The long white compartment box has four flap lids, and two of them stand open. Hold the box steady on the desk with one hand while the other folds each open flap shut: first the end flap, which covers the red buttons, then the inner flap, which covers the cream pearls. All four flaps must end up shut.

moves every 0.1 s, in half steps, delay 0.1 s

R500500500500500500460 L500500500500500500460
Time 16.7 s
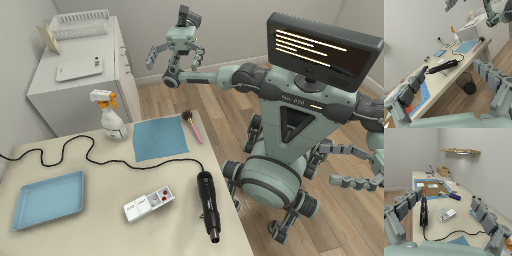C548 R483580381478511403403508523116e473650470 L576616327405516525529533590116e668685315

R497506497503504500460 L490500498500500497460
R493514490507508499460 L475498493502498493460
R490524482514514498500 L458498489502494487500
R484530476519520497460 L444498486502494485460
R482538471520524495500 L436502485502492482460
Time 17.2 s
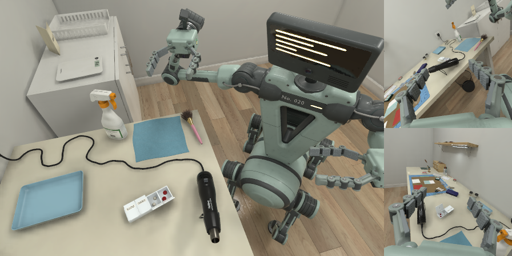C548 R481584378470519406405507532096e473647471 L569616325405523523529530591093e667679310

R478542466522524494500 L430506485504490480460
R477542462520526493500 L428506489503490479460e439448450
R477542456520526493500 L427510490501490480460
R476546455522524491500 L427514493502488482460
R476548455519524488500 L428514495501488483473
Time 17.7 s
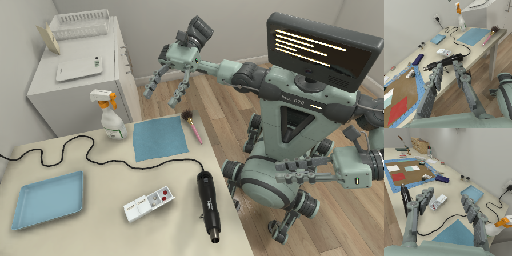C548 R475596367451539422416504555073e472627474 L549618322410540516527522594020e654664296

R474548453518526487500 L427516496501488483500
R474550450519524485500 L425520497501488483500
R473554449518522484500 L426524499499486484500
R470556446517522482500e502420442 L426526499498486486500
R471556443515520481500 L428528497498486486500
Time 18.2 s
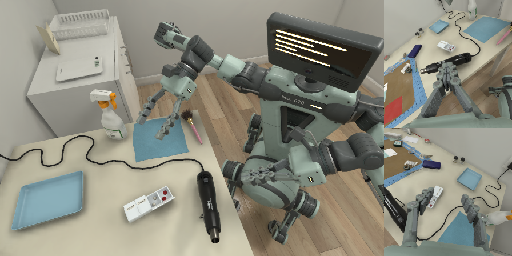C548 R468609355442557442430503572073e472599466 L531623321416553508520518596000e634653291

R474556440515516478500 L428530497499486487500
R474558440514514477500 L428530500499484487500
R472560442513514475500 L428534500498484489500
R469562442511510474500 L429536499496484490500
R471560440511508474500e491496424 L434540498498482491500
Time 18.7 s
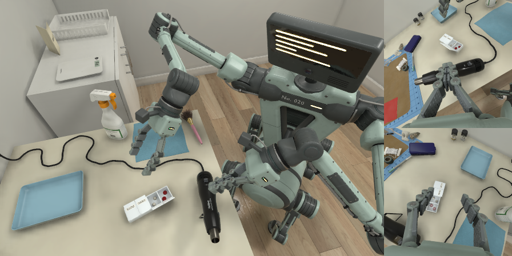C548 R460627337449578463445504584073e473583445 L509633321424565494508518598000e615647292

R471560443511506474500 L439542495499482493500
R473558449510502472500 L442540493499484493500
R478550458507500475500 L449534492497484494500
R483540467505498479500 L456530493499486496500
R489530475504496483500 L466524495499490499500
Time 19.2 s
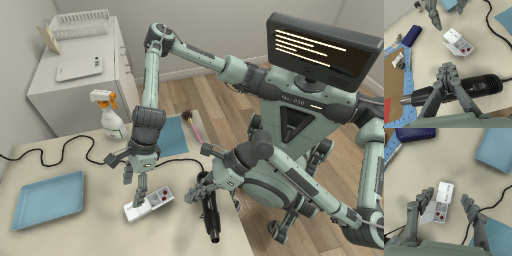C548 R452643324469592475450507586073e471583426 L493643319431570481493519598000e601645297

R491522481502498487500 L475518496499492499500
R493512490500500492500 L486510499
hold
L500500500
hold
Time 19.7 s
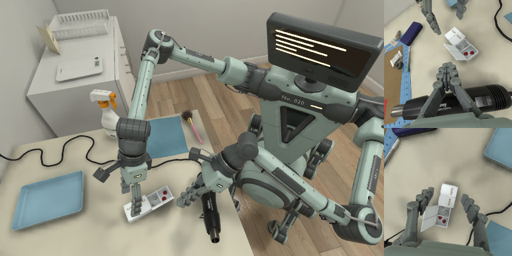C548 R451647320477594476450510586073e470586420 L488647318433571478489520597000e596645300

R499500499
R496514498
R493536495
R490550495
R490550495e491522492
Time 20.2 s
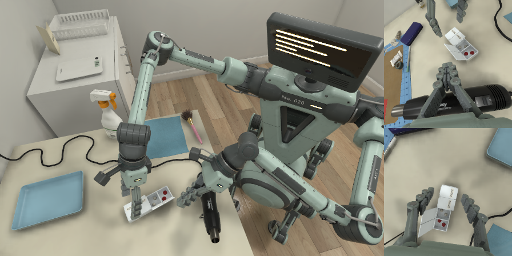C548 R450652320477594476450510586073e470587419 L488647318433571478489520597000e596645300

R495542497e492520494
R497532497e495512494
R499518499
hold
R500502500
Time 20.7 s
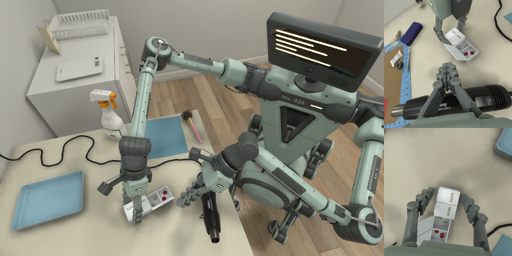C548 R448661319477594476450510586073e468591418 L488646318433571478489520597000e596645300

R501500499500498500473
hold
hold
hold
hold
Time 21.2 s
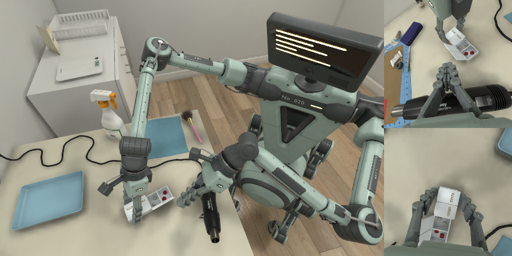C548 R449661319477594476449510586055e468591418 L488647318433571478489520597000e596645300

hold
hold
R499500501500500500494
hold
R500500500
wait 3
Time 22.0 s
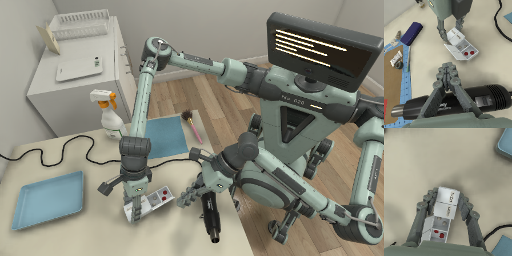C548 R448661319477594476449510586050e468591418 L488647318433571478489520597000e596645300

hold
L493516498e495516507
L485532498e497524508
L485538498
L489530499
L489512512
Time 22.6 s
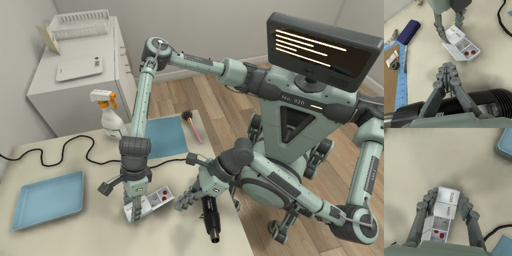C548 R448661319477594476449510586050e468591418 L486652317433571478489520597000e596648301

L487490525
L483476534
L478474538500498503500
L475486544
L473498545500500503500
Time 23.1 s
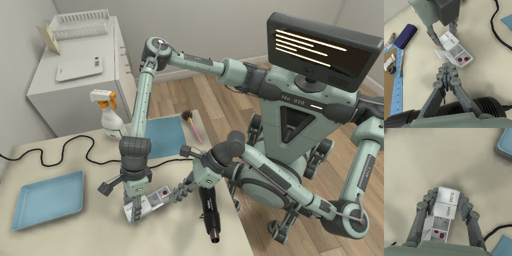C548 R448661319477594476449510586050e468591418 L481650325433570478488520597000e590646304

L475510541498500504500
L481520533
L487526525
L491528516500500503500
L495524510
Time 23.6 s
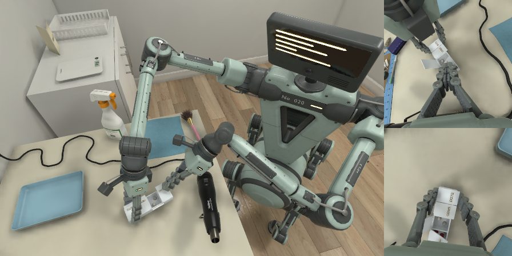C548 R448661319477594476449510586050e468591418 L476653335431569477487520597000e584647309

L501516501
L505490493
L511472479500500497500
L530482452
L544502423502500496500
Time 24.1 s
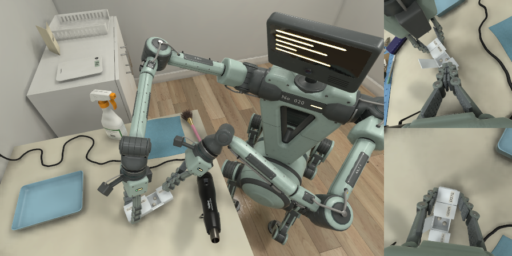C548 R448661319477594476449510586050e468591418 L476654334431568477487520597000e585647309

L536508414
L514504423500502497500
L489504451500502497500
R500500500 L468502483500500497500
L468492510e468492518
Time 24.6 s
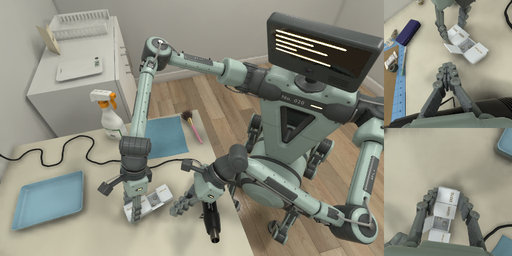C548 R448661319477594476449510586050e468591418 L482654314433570478489520597000e595648301

L477482523
L480476531
L477476537500500503500
L475488541
L474502542498498504500
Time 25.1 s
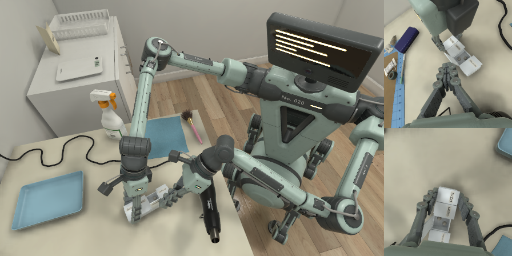C548 R448661319477594476449510586050e468591418 L475650321433571478489520597000e587644306

L477516540
L481526533500500503500
L486528523500500503500
L491526516
L497520508500500503500
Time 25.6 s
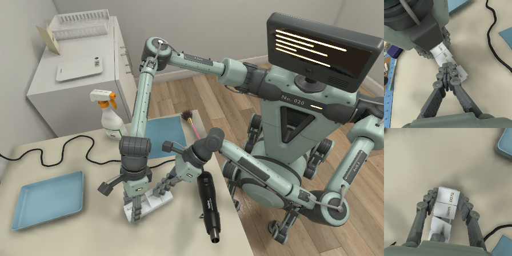C548 R448661319477594476449510586050e468591418 L469654330431569477487520597000e581646311

L500514503
hold
L500506500
hold
hold
R500500500500500500524
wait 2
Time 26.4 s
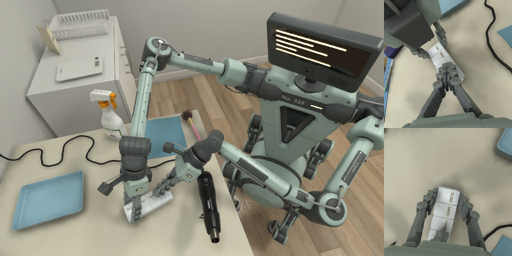C548 R448661319477594476449510586050e468591418 L468657331430567476487520597000e582648311

hold
hold
hold
hold
hold
R500494500 L500500500
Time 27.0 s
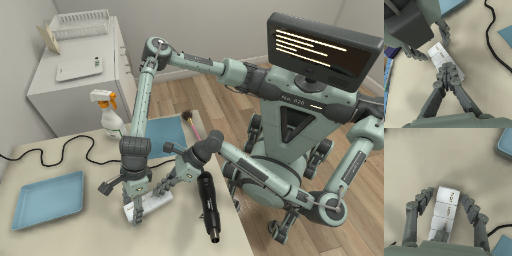C548 R449661319477594476449510586074e468591418 L468657331430567476487520597000e582648311

R500484500 L503488500
R500472500500500500540 L505474503499500499540
R500462500500500500540 L510460505500500500540
R500456500500502500540 L512456505500500500540
R499456499501500501540 L515458502500500500540
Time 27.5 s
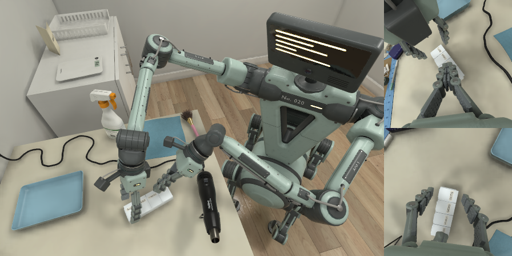C548 R448655319477594476449510586074e469589418 L469652332430568476487521597000e581645311

R500460497501500501537 L515458502500500500540
R501462499e503494500 L514460504500500500540
R500468500e501496501 L512466505500500500540
R499478501 L511476503500500500540
R499486499 L506486500501500499540
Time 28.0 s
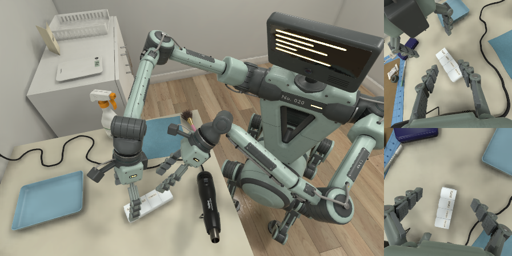C548 R448643319477594476450509586116e471586418 L474640333430568476487521597061e581639310

L501492501500500500540
L500498500500500500534
hold
L500500500
hold
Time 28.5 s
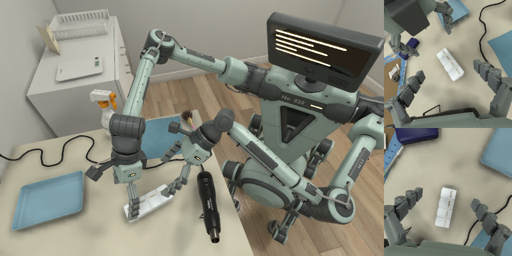C548 R448642319477594476450509586116e471585418 L474639333431568477487520597116e581638309

hold
hold
hold
hold
hold
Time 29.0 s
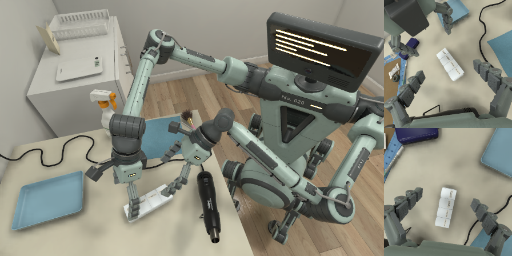C548 R448642318477594476450509586116e471585418 L474639333431568477487520597116e581638309

hold
hold
hold
hold
hold
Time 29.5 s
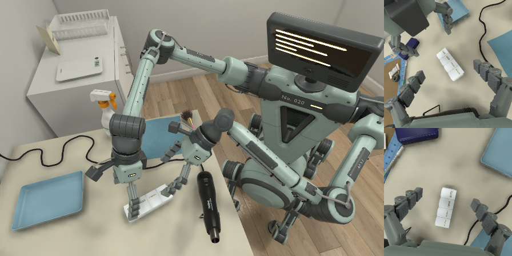C548 R448642318477594476450509586116e471585418 L474639333431568477487520597116e581638309

done
